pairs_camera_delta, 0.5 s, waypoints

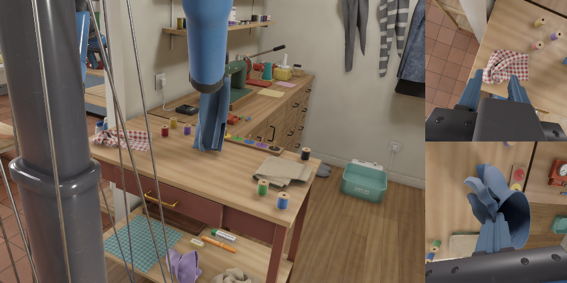R 15 -228 1232, 2 81 59, 16 -58 80, 4. L -427 -291 1234, 7 66 75, 95 18 -25, 44. Base. Camera 1419, 7 -91 -42

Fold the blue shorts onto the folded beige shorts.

R: position x=+54 y=+8 z=-28 rotation rx=+3.6 ry=-11.0 rz=-9.9 grip=-4 | L: position x=+0 y=+0 z=+0 | base forward=+0 left=+0 turn_left=+0.0
